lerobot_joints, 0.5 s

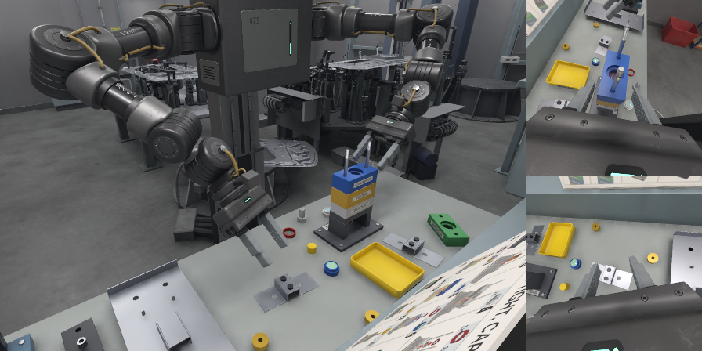R joints 85 63 -119 107 -15 -24 -82, 586 -383 131, 65 22 -73, 33 -94 0, 52. L joints 90 25 -119 96 -11 15 -106, 532 -24 198, -2 -79 -62, -100 3 0, 66. Torso joints 893. Base. Camera 953 -681 528, -71 54 -45, 61 79 -2
{"right_j1.pos": 85.4, "right_j2.pos": 62.8, "right_j3.pos": -119.1, "right_j4.pos": 106.8, "right_j5.pos": -15.0, "right_j6.pos": -23.8, "right_j7.pos": -81.7, "right_grip.pos": 47, "left_j1.pos": 90.3, "left_j2.pos": 24.9, "left_j3.pos": -118.8, "left_j4.pos": 95.9, "left_j5.pos": -11.1, "left_j6.pos": 15.0, "left_j7.pos": -105.5, "left_grip.pos": 60, "t1.pos": 892.9, "forward.pos": 0.0, "left.pos": 0.0, "turn_left.pos": 0.0}

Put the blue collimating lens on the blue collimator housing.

{"right_j1.pos": 80.7, "right_j2.pos": 46.8, "right_j3.pos": -121.0, "right_j4.pos": 96.8, "right_j5.pos": -13.0, "right_j6.pos": -14.4, "right_j7.pos": -90.3, "right_grip.pos": 47, "left_j1.pos": 90.7, "left_j2.pos": 35.1, "left_j3.pos": -120.1, "left_j4.pos": 104.2, "left_j5.pos": -10.5, "left_j6.pos": 2.8, "left_j7.pos": -100.7, "left_grip.pos": 60, "t1.pos": 894.4, "forward.pos": 0.0, "left.pos": 0.0, "turn_left.pos": 0.0}
